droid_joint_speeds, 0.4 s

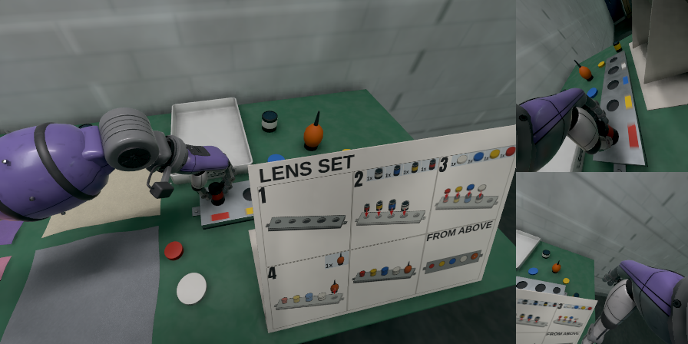R joints 29 125 34 115 113 -73 42, 411 -258 444, 0 0 -100, 100 0 0, 96, tips 15 -12 123, 21 106 124, 4 106 125, -13 107 122. L joints 58 61 -44 125 57 -60 13, 439 169 61, 0 0 -100, -76 64 0, 23, tips 16 -27 124, 24 -63 125, 6 -65 125, -10 -43 56. Torso joints 426. Base. Head 12 50. Camera 164 16 483, 63 13 -77, 21 -98 0

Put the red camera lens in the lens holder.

[0.00, 0.00, 0.00, 0.00, 0.00, 0.00, 0.00, 0.00, 0.000, 0.000, 0.000, 0.000, 0.000, 0.000, 0.000, 0.000, 0.000, 0.000, 0.000, 0.000, -0.02, -0.01, -0.01, -0.02, -0.02, 0.02, -0.01, 0.92, 0.000, 0.000, 0.000, 0.000, 0.000, 0.000, 0.000, 0.000, 0.000, 0.000, 0.000, 0.000, 0.000, 0.000, 0.000, 0.000, 0.00, 0.00]
